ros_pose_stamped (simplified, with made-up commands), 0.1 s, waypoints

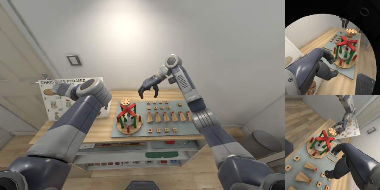R 550 -35 219, 0 0 -100, -5 100 0, 66, tips 15 6 124, 23 87 125, 6 87 125, -10 40 66, -21 39 60. L 497 256 151, -43 -44 -79, -72 70 0, 28, tips 15 -25 125, 24 -69 125, 7 -68 126, -10 -40 66, -22 -39 60. Base. Camera 119 1 618, 74 0 -67, 1 -100 0
right_pose: {position: {x: 0.5502, y: -0.0350, z: 0.2188}, orientation: {x: 0.023, y: -1.000, z: -0.002, w: 0.000}}
right_gripper: {position: 0.0664}
right_thumb: {thumb_x: 0.0152, thumb_y: 0.0060, thumb_z: 0.1241}
right_index: {index_x: 0.0233, index_y: 0.0875, index_z: 0.1252}
right_middle: {middle_x: 0.0063, middle_y: 0.0872, middle_z: 0.1251}
right_ring: {ring_x: -0.0102, ring_y: 0.0400, ring_z: 0.0661}
right_little: {little_x: -0.0211, little_y: 0.0389, little_z: 0.0596}
left_pose: {position: {x: 0.4974, y: 0.2556, z: 0.1513}, orientation: {x: 0.368, y: -0.871, z: 0.128, w: 0.300}}
left_gripper: {position: 0.0284}
left_thumb: {thumb_x: 0.0152, thumb_y: -0.0251, thumb_z: 0.1248}
left_index: {index_x: 0.0242, index_y: -0.0686, index_z: 0.1253}
left_middle: {middle_x: 0.0066, middle_y: -0.0683, middle_z: 0.1257}
left_ring: {ring_x: -0.0096, ring_y: -0.0401, ring_z: 0.0661}
left_little: {little_x: -0.0215, little_y: -0.0394, little_z: 0.0596}
base: {forward: 0.0000, left: 0.0000, turn_left: 0.000}

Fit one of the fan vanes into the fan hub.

right_pose: {position: {x: 0.5542, y: -0.0430, z: 0.2048}, orientation: {x: 0.023, y: -1.000, z: -0.002, w: -0.001}}
right_gripper: {position: 0.0661}
right_thumb: {thumb_x: 0.0152, thumb_y: 0.0059, thumb_z: 0.1241}
right_index: {index_x: 0.0233, index_y: 0.0877, index_z: 0.1252}
right_middle: {middle_x: 0.0062, middle_y: 0.0877, middle_z: 0.1251}
right_ring: {ring_x: -0.0103, ring_y: 0.0408, ring_z: 0.0653}
right_little: {little_x: -0.0209, little_y: 0.0389, little_z: 0.0596}
left_pose: {position: {x: 0.4973, y: 0.2559, z: 0.1520}, orientation: {x: 0.373, y: -0.870, z: 0.127, w: 0.297}}
left_gripper: {position: 0.0285}
left_thumb: {thumb_x: 0.0144, thumb_y: -0.0245, thumb_z: 0.1248}
left_ring: {ring_x: -0.0097, ring_y: -0.0401, ring_z: 0.0662}
left_little: {little_x: -0.0209, little_y: -0.0395, little_z: 0.0580}
base: {forward: -0.0002, left: -0.0004, turn_left: 0.000}
